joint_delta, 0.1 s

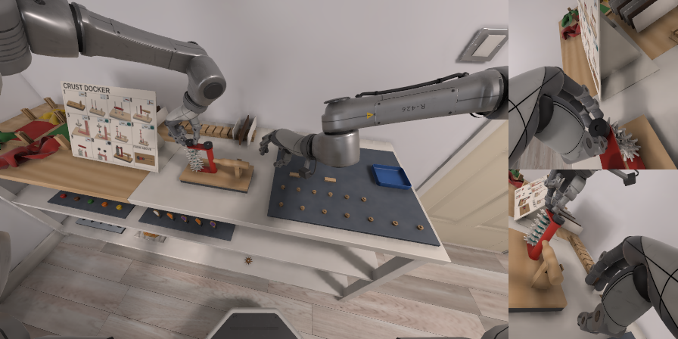R joints 94 64 -94 125 -151 32 -99, 577 -52 134, 31 28 -91, 66 62 42, 40, tips 14 23 134, 26 79 135, 7 79 136, -11 43 71. L joints 111 48 -112 86 -87 93 -45, 631 221 160, 0 0 -100, -13 -99 0, 22, tips 15 -30 134, 26 -69 135, 7 -68 135, -11 -47 60. Torso joints 632. Base. Head 0 46. Camera 137 0 532, 70 0 -72, 0 -100 0

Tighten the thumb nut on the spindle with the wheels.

R500500500500500501500501t500499500r500500500 L509529506561439448423485t501486497i498508498m500505497r500500500 B500500500 E500500
